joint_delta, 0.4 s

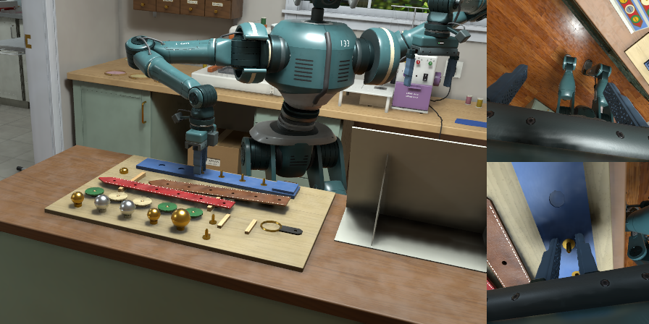R joints 97 106 -119 138 -108 78 -23, 231 -382 36, -1 0 -100, -85 53 0, 22. L joints -33 133 59 113 129 -90 56, 364 204 322, 0 0 -100, 0 -100 0, 110. Torso joints 379. Base. Camera 1587 -614 581, -90 24 -35, 23 97 6

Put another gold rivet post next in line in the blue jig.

R520483556490559549495500 L499501500499500500499500 B500500500
